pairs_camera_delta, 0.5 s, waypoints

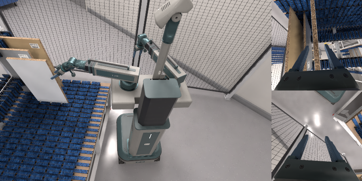R 13 -347 1736, -18 48 86, -86 34 -38, 60. L -646 -122 1384, -79 32 52, -10 78 -62, 56. Camera 2076, 10 -61 -79

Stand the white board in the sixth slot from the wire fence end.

R: position x=-8 y=+47 z=+62 rotation rx=-0.1 ry=+0.0 rz=+0.0 | L: position x=-8 y=+47 z=+61
